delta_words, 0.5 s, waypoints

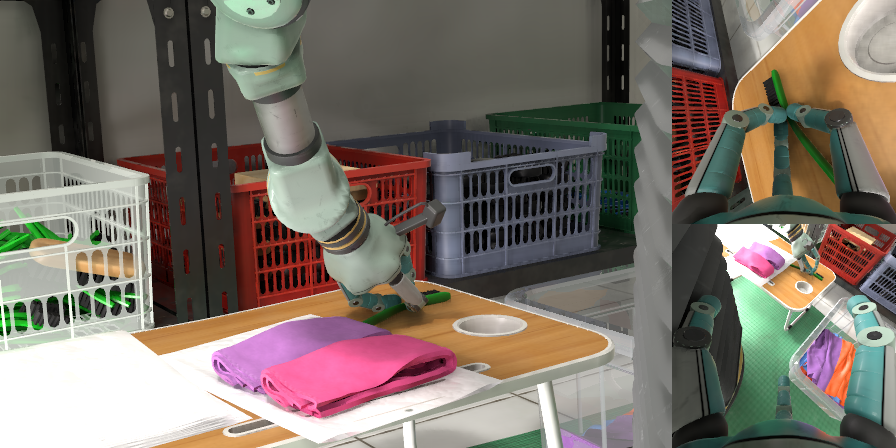R 456 139 880, -81 46 38, 53 25 81, 142, tips 0 -82 147, 71 41 147, -71 41 147. L 66 319 1204, 43 66 61, 57 32 -75, 6, tips 0 12 144, 5 -2 141, -11 -11 145. Camera 594, -1 19 98, 100 5 0

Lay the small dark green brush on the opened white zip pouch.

R right 0 tipaway 0 L right 11 up 44 away 9 tipnear 1 ccw 8 close 6t500498499i501497502m503509498
